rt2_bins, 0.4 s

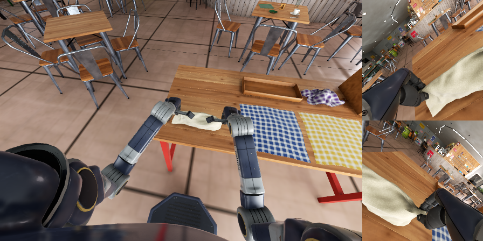R 543 -120 95, 21 0 -98, 98 -1 21, 1, tips 15 37 124, 20 53 126, 4 53 127, -13 47 122, -28 49 109. L 550 128 97, 21 0 -98, -98 1 -21, 0, tips 16 -39 125, 22 -53 127, 1 -51 126, -13 -47 122, -27 -48 109. Base. Head 12 54. Camera 105 15 661, 57 12 -81, 20 -98 0

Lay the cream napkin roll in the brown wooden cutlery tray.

0 129 128 144 128 115 128 254 128 128 128 128 128 128 128 128 128 128 128 128 128 128 128 127 128 145 128 116 128 255 128 128 128 128 128 128 128 128 128 128 128 128 128 128 128 128 128 128 128 128
